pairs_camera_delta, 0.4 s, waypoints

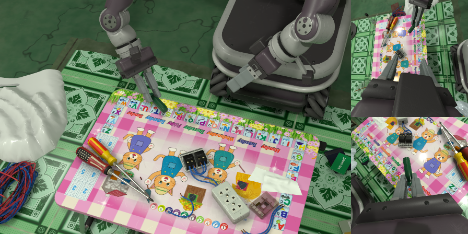R -62 -58 1443, 42 87 25, -83 48 -29, 17. L 151 -90 1258, -59 42 69, 49 -48 72, 60. Camera 1429, -7 -62 -78

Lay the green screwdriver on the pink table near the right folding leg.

R: position x=-15 y=+7 z=+27 rotation rx=+5.4 ry=-0.6 rz=+4.8 grip=-17 | L: position x=+0 y=+0 z=+0 rotation rx=+0.1 ry=+0.0 rz=+0.0
